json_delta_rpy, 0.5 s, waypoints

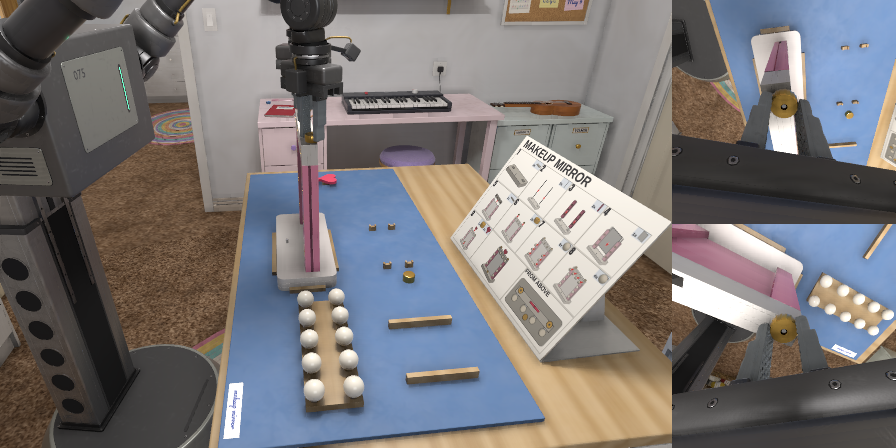R 556 -88 1135, 0 -1 -100, 78 -63 0, 25. L 512 117 1136, 0 -1 -100, 99 -13 0, 25. Base. Camera 672 -888 1386, -8 87 -48, 100 9 0

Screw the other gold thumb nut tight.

{"right": {"position": {"x": 0.0, "y": -0.1, "z": -0.2}, "rotation": {"roll": 0.3, "pitch": -0.1, "yaw": -68.0}, "grip": 0.00}, "left": {"position": {"x": 0.2, "y": 0.0, "z": 0.0}, "rotation": {"roll": 0.4, "pitch": 0.0, "yaw": -67.9}, "grip": 0.00}, "base": {"forward": 0.3, "left": 0.0, "turn_left": 0.0}}
